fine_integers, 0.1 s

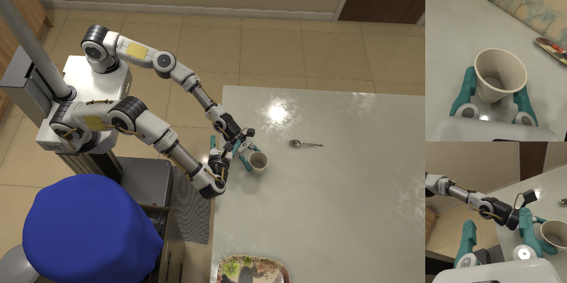R 573 -190 175, 16 95 -27, 99 -17 0, 72. L 693 -196 45, 68 -67 -31, -69 -72 3, 60. Camera 566 -697 1087, -3 48 -87, 100 7 0
57326,-18964,17464,-15502,-12984,-11746,7200,69306,-19607,4472,20728,-8021,14869,6036

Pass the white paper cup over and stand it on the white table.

57310,-18981,17453,-15503,-12984,-11743,7200,69328,-19501,4282,20769,-8022,14870,6000
